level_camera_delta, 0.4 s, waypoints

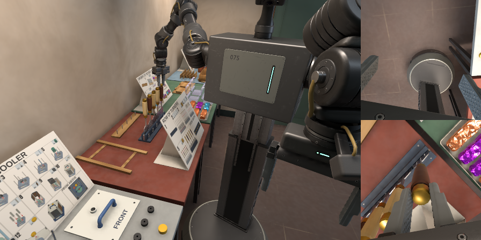R -115 475 1395, 0 100 1, 74 -1 67, 24. L 215 282 259, 0 100 0, -83 0 56, 110. Camera 747, 2 47 88, 100 -3 0

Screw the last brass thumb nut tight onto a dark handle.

R500501501500493500515 L500500500
